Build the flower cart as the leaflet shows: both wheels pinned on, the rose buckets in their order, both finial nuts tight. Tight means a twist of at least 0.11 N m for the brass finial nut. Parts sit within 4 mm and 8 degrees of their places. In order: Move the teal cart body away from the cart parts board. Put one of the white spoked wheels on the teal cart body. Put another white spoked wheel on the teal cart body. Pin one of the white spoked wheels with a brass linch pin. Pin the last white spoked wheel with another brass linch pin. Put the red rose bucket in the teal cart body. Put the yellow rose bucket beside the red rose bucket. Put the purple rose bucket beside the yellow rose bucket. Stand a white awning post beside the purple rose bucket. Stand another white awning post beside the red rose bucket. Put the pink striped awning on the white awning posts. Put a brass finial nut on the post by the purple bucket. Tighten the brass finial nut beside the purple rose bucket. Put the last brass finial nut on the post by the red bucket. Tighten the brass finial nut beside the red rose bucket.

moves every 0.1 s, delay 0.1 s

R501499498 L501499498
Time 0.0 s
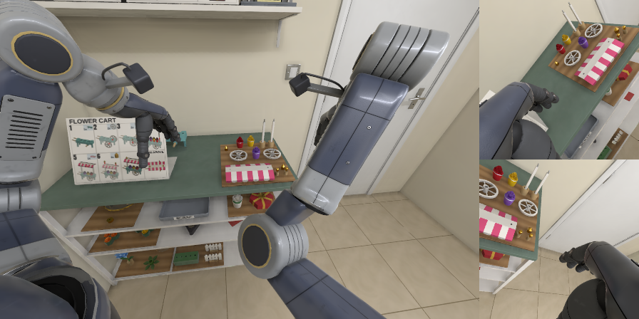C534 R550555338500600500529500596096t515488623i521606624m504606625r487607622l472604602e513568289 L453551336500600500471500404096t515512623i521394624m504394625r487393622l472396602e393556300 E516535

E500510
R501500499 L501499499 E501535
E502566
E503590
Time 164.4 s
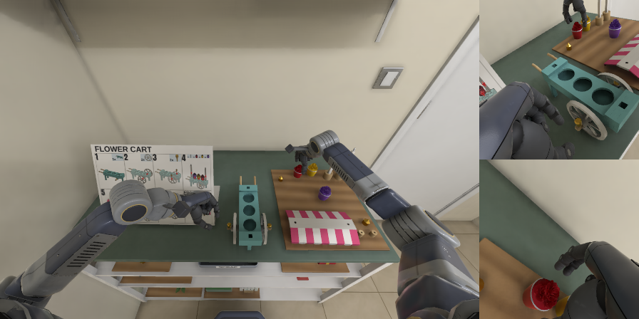C541 R569633390509600499502500600066t515507625i524588625m506589625r490540565l479539559e597592293 L479617315536591482456500410014t515474624i515432626m507456574r490460566l478460559e389605263 E500541

R500510499m500501500
R499508499
R499505499
R500503499
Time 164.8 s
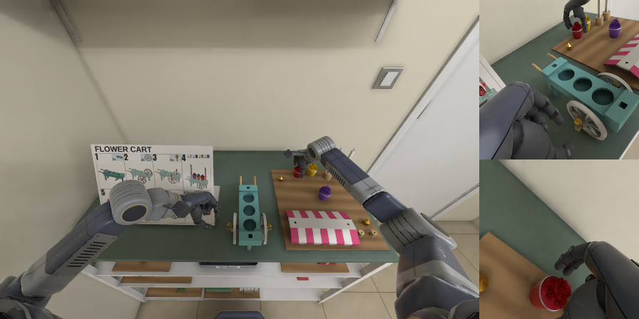C541 R569638390509600500502500600069t515504625i524589625m506589625r490540566l479539560e597593292 L479617315536591482456500410014t515474624i515432626m507456574r490460566l478460559e389605263 E500541

hold
hold
hold
Rt500503500i500495500m500495500
hold
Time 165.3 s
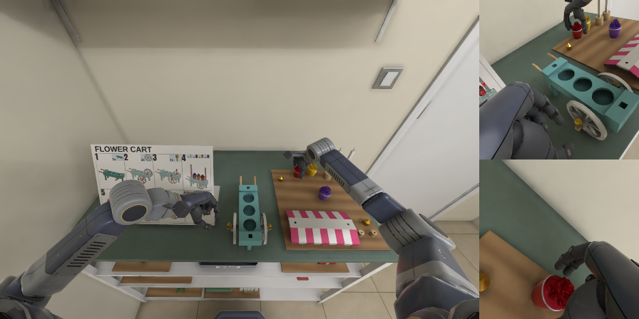C541 R569639390509600500502500600070t515504625i524589625m506589625r490540566l479539560e597594292 L479617315536591482456500410014t515474624i515432626m507456574r490460566l478460559e389605263 E500541

Rm500495500
Rt500503500i500495500m500495500
Rt500503500i500495500m500495500
Rt500503500i500495500m500495500
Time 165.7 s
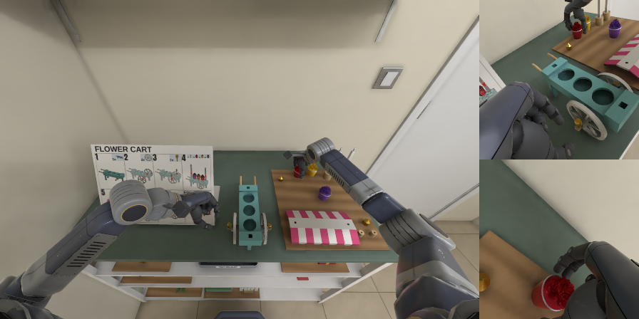C541 R569639390509600500502500600059t515508625i524582625m506582625r490540566l479539560e597594292 L479617315536591482456500410014t515474624i515432626m507456574r490460566l478460559e389605263 E500541

Rt500503500i500495500m500495500
Rt500504500i500495500m500495500
Ri500495500m500495500
Rt500504500i500495500m500495500
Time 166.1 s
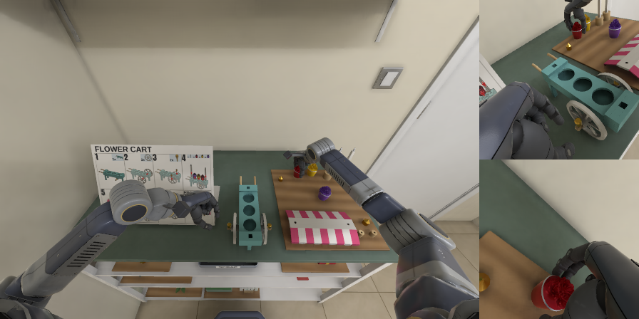C541 R569639390509600500502500600049t515512625i524576626m506576625r490540566l479539560e597594292 L479617315536591482456500410014t515474624i515432626m507456574r490460566l478460559e389605263 E500541

Rt500504500i500495500m500495500
Rt500505500i500495500m500495500
Rt500505500i500494500m500495500
Rt500501500i500497500m500498500
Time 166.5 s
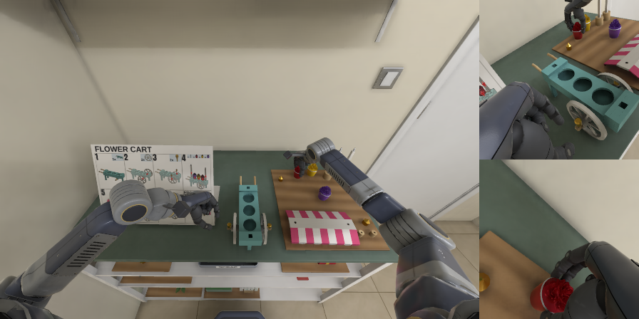C541 R569639390509600500502500600040t515516625i524571626m506570626r490540566l479539560e597594292 L479617315536591482456500410014t515474624i515432626m507456574r490460566l478460559e389605263 E500541

Rt500505499i500498499m500498499
Rt501511498i499497498m500497498r500500497l500500498
Rt501514498i499495499m500495498
Rr500500497l501500497
Ri499493499m500494498r500500497l501501497
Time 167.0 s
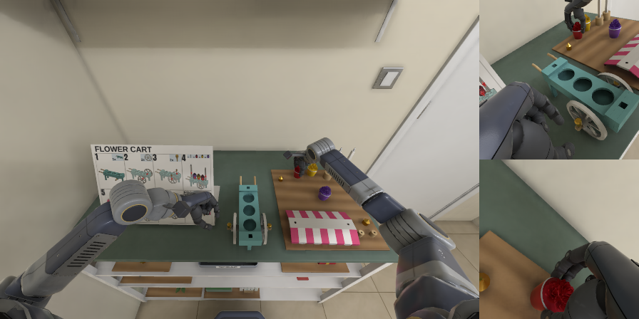C541 R569639390509600500502500600037t515517624i524570625m506570625r490540564l479539558e597594292 L479617315536591482456500410014t515474624i515432626m507456574r490460566l478460559e389605263 E500541

R500498499
R500495499r500500497l500500498
R500492499r500500497l500500498
R500489499
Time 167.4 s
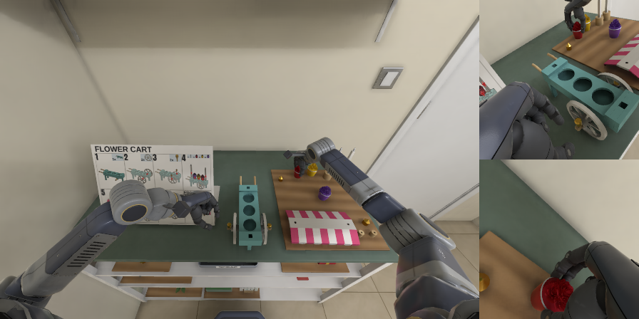C541 R569638390509600500502500600037t515517624i523570625m506569625r491540561l479540555e597594292 L479617315536591482456500410014t515474624i515432626m507456574r490460566l478460559e389605263 E500541

R500484498t500512498r499501497l500501498
R500479497500499500500
R499472494500498500500
R498466489500497500500r500501499l500501498e509486499
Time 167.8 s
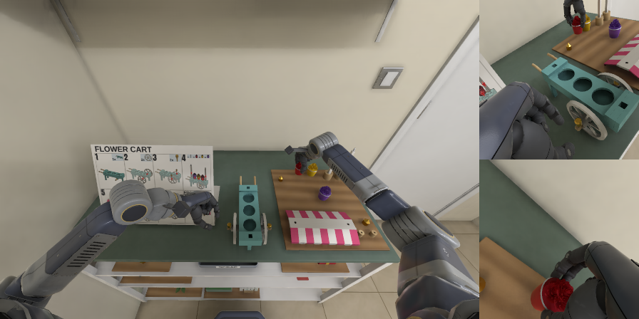C541 R569632390509600500502500600037t515517624i523570625m506569625r490541558l479541553e598591293 L479617315536591482456500410014t515474624i515432626m507456574r490460566l478460559e389605263 E500541

R497465485500495500500
R495470483500494500500
R491477481500493501500m500494499r500501499
R487485479500492500500
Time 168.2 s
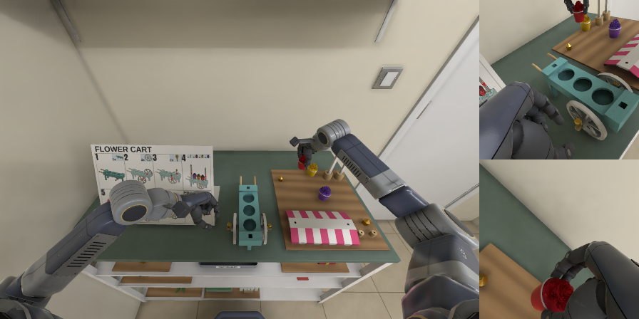C541 R568618384509600501495499600037t515517624i523570625m506569625r490542557l478542551e602587291 L479617315536591482456500410014t515474624i515432626m507456574r490460566l478460559e389605263 E500541

R483490476499491500500
R478492472499489500500e506500492
R474492469500487500500
R471493467500485500500
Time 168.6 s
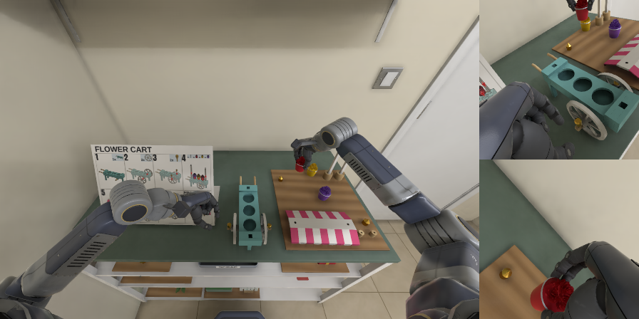C541 R562613376509600502483500599037t515517624i523570625m506569626r490542556l478542551e605587287 L479617315536591482456500410014t515474624i515432626m507456574r490460566l478460559e389605262 E500541

R469495467499485500500
R469495467499485500500e502503497
R469496467500486501500
R471496467500487501500
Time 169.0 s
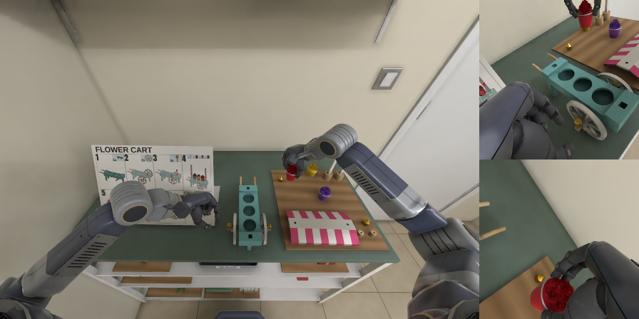C541 R547610360509600504459500591037t515517624i523570625m506569626r490542556l478542551e607589285 L479617315536591482456500410014t515474624i515432626m507456574r490460566l478460559e389606262 E500541

R473497469499487500500
R475498472499488500500e499500502
R476500473500488500500
R476500473500488500500
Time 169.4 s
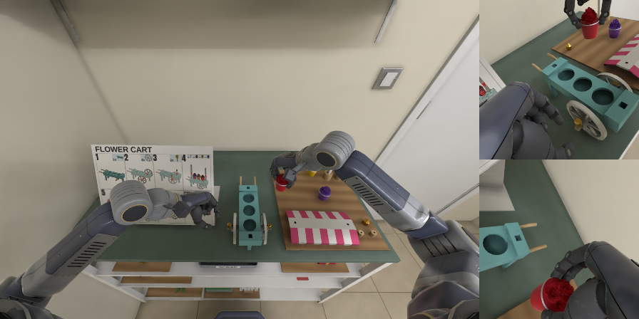C541 R535609347507600505442500581037t515517624i523570625m506569626r490542556l478542551e606590284 L479617315536591482456500410014t515474624i515432626m507456574r490460566l478460559e389606263 E500541

R476501471499488500500
R477501470500488500500
R478501471500489501500e497502502
R479501473500490501500
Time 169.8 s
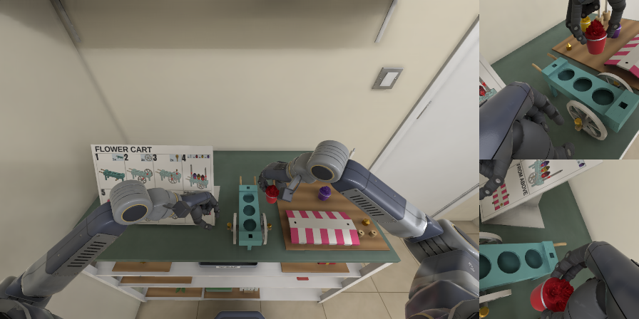C541 R524610334507600507428500569037t515517624i523570625m506569626r490542556l478542551e605592285 L479617315536591482456500410014t515474624i515432626m507456574r490460566l478460559e389605263 E500541

R481501476500490500500
R483501479500491500500
R484501482500494500500
R486502485499496500500
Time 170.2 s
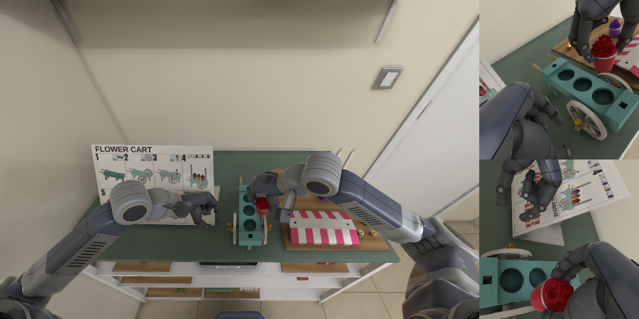C541 R515610324505600508418499558037t515517624i523570625m506569626r490542556l478542551e603593287 L479617315536591482456500410014t515474624i515432626m507456574r490460566l478460559e389606263 E500541

R488504488
R491507491
R493509493t502512499m500494498r500501500
R494511495
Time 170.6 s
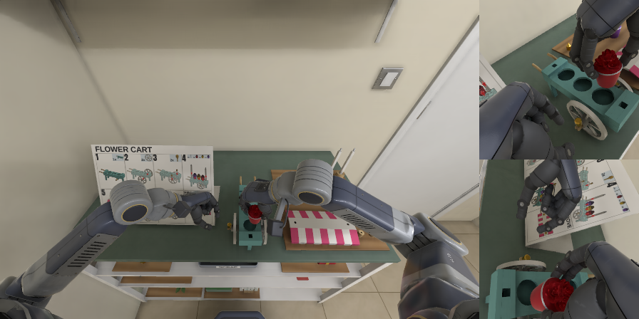C541 R511612319505600507416500555037t515517624i523570625m506569626r490542556l478542551e600594290 L479617315536591482456500410014t515474624i515432626m507456574r490460566l478460559e389606263 E500541

R496510497
R498508498
R499505499
hold
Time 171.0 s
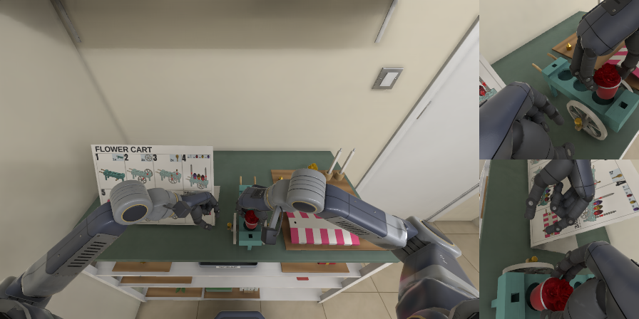C541 R508617318505600507416500555037t516517625i523570625m506569625r490543556l478542551e599597289 L479617315536591482456500410014t515474624i515432626m507456574r490460566l478460559e389606263 E500541

hold
hold
R500500500
R499501501t500512498
R498501501
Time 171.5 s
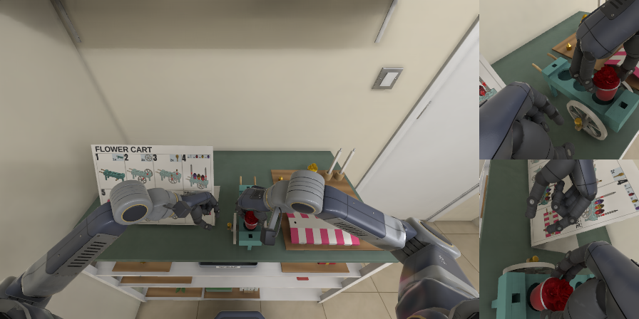C541 R508618318505600507416500555037t516517625i523570625m506569625r490543556l478542551e598597289 L479617315536591482456500410014t515474624i515432626m507456574r490460566l478460559e389606263 E500541

R498502501
R499503500e501498500
R500503500
R501504500501500500500
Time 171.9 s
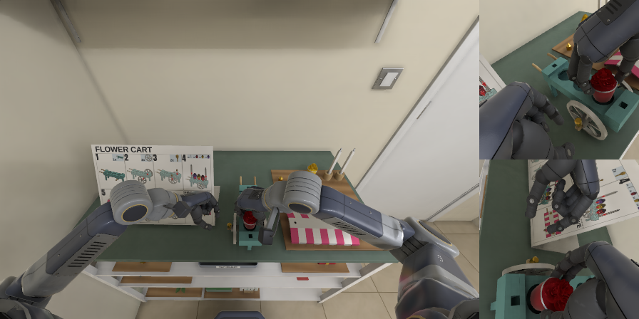C541 R507619319505600507416500555037t516517625i523570625m506569625r490543556l478542551e598597289 L479617315536591482456500410014t515474624i515432626m507456574r490460566l478460559e389606263 E500541

R500506499
R500506499
R500507499
R501507499
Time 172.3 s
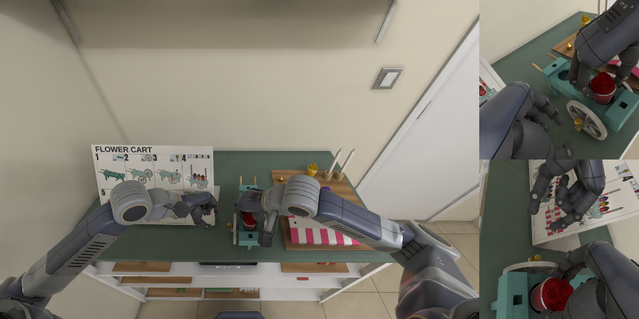C541 R507622319505600508416500555037t516517625i523570625m506569625r490543556l478542551e598598287 L479617315536591482456500410014t515474624i515432626m507456574r490460566l478460559e389606263 E500541

R501506499
R500505499
R500504499
hold
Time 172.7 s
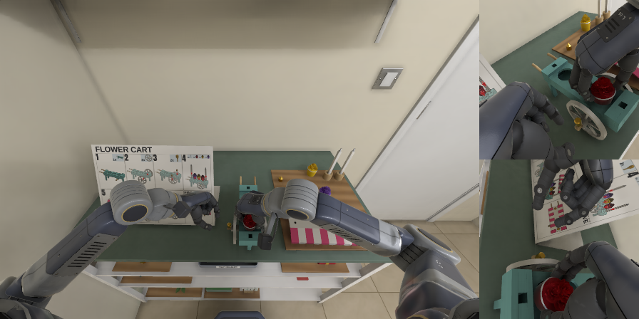C541 R507625319505600508416500555037t516517625i523570625m506569625r490543556l478542551e599600286 L479617315536591482456500410014t515474624i515432626m507456574r490460566l478460559e389606263 E500541

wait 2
R501499499t500506499i500497499m500497499
R501498499t501500500i500499500m500499500
R500498499t500499500i500502500m500502500
Rt500498500i500503500m500503500
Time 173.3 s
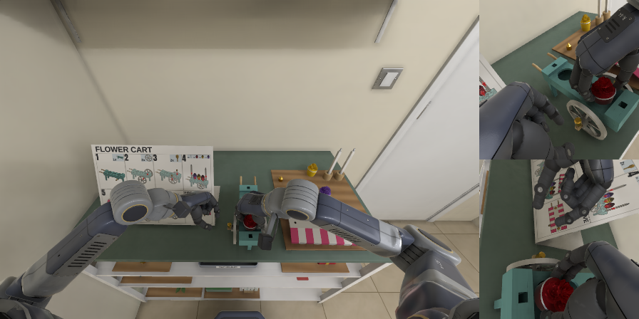C541 R507625319505600508416500555038t516516625i524570625m506569625r490543556l478542551e599600286 L479617315536591482456500410014t515474624i515432626m507456574r490460566l478460559e389606263 E500541

Rt500497500i500504500m500504500
Rt500493500i500509500m500510500r500499502l500499501
Ri500511500m500511500r500500504l501498505
Rt499497500i500508500r500499504l500499504
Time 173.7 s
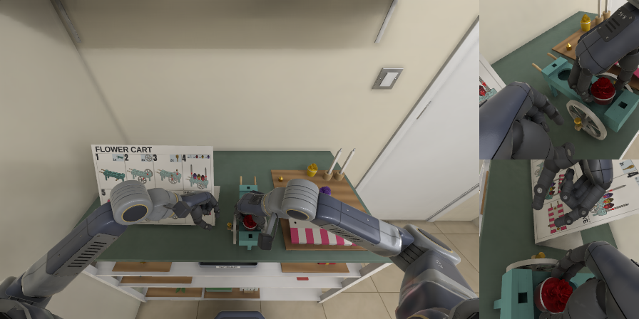C541 R507624319505600508416500555044t516514625i524574625m506573626r490543556l478542551e599600286 L479617315536591482456500410014t515474624i515432626m507456574r490460566l478460559e389606263 E500541

Rr500497504l501498504
Rt499501500r500497504l500499504
R501497499r500499504l500499504
R501494499r500501503
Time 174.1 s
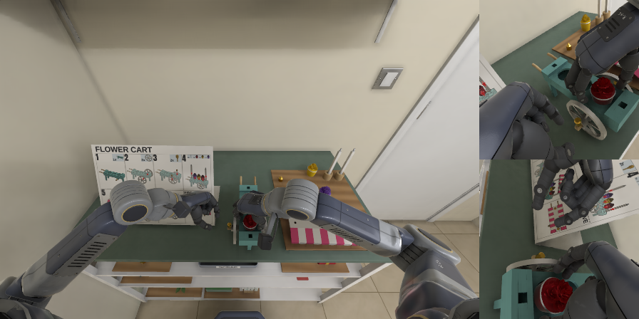C541 R507624319505600508416500555058t515509625i524583625m506583626r490540562l479539556e599600286 L479617315536591482456500410014t515474624i515432626m507456574r490460566l478460559e389606263 E500541

R500490498r500500502
R500487498r500500502
R500482500l501500501
R501478502
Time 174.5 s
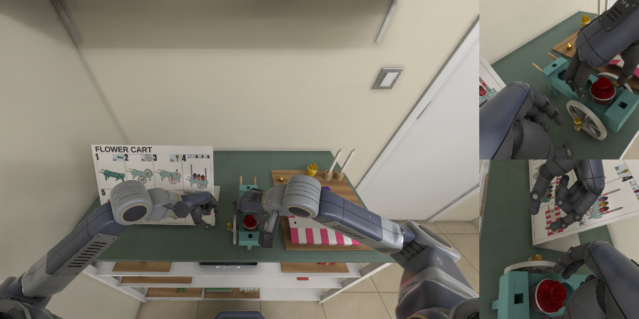C541 R507620319505600508416499555058t515510625i524583625m506583625r490540565l478539559e598598288 L479617315536591482456500410014t515474624i515432626m507456574r490460566l478460559e389606263 E500541

R505475505
R508476507e504483507
R513485510500502500500
R518494513500504500500
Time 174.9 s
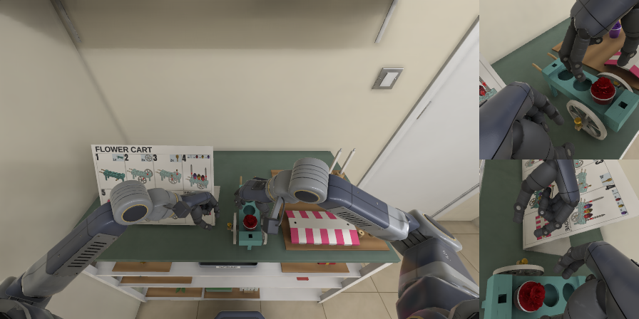C541 R509610321505600508416500555058t515510625i524583625m506583625r490540566l479539560e599592292 L479617315536591482456500410014t515474624i515432626m507456574r490460566l478460559e389606263 E500541

R524499516500508500500
R530500520500512500500
R534501524500514500500
R537501527500516499500
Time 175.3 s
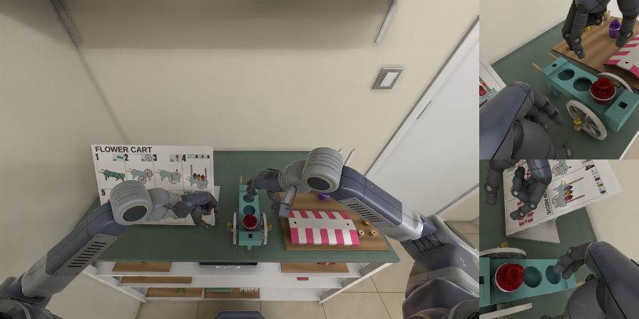C541 R519609328505600507423500564058t515510625i524583625m506583625r490540566l479539560e604592287 L479617315536591482456500410014t515474624i515432626m507456574r490460566l478460559e389606263 E500541

R539500529500518499500e511496488
R540499531501519499500
R540499530501518499500
R538500529501517499500
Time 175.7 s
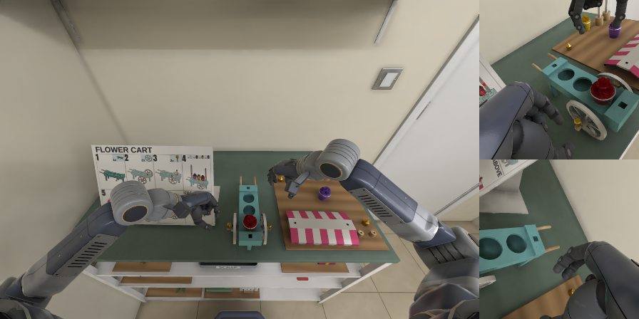C541 R537610341508600505443500582058t515510625i524583625m506583626r490540566l479539560e608592281 L479618315536591482456500410014t515474624i515432626m507456574r490460566l478460559e389606262 E500541

R535500529501515499500
R532501529500513500500e503494501
R532503529500513500500
R532506530501514499500
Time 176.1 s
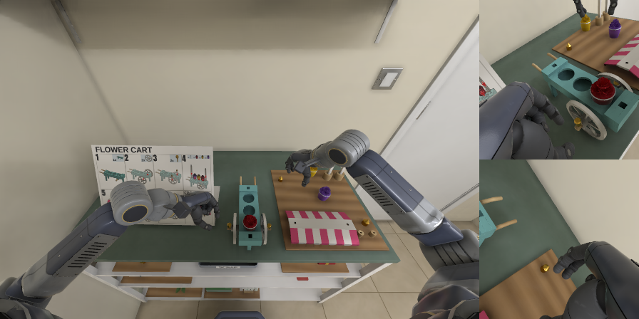C541 R551610353510599504461500592058t515510625i524583625m506583625r490540566l479539560e610590280 L479618315536591482456500410014t515474624i515432626m507456574r490460566l478460559e389606262 E500541

R531508531501514499500
R530509532501514499500
R530509531501513499500e496495510
R529510529501512499500
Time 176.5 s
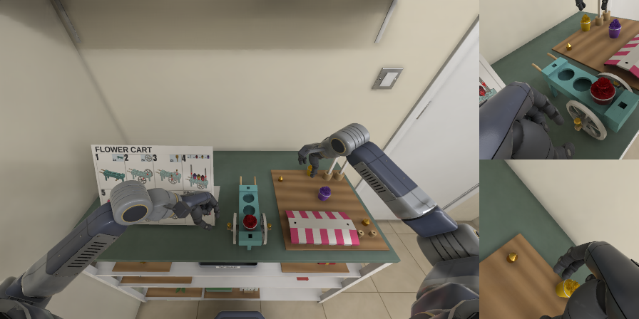C541 R567613369511599501485501599058t515510625i524583625m506583625r490540566l479539560e608589282 L479617315536591482456500410014t515474624i515432626m507456574r490460566l478460559e389606262 E500541

R527510528501510499500
R523510527501507499500
R518511523501504499500
R513512519501502500500
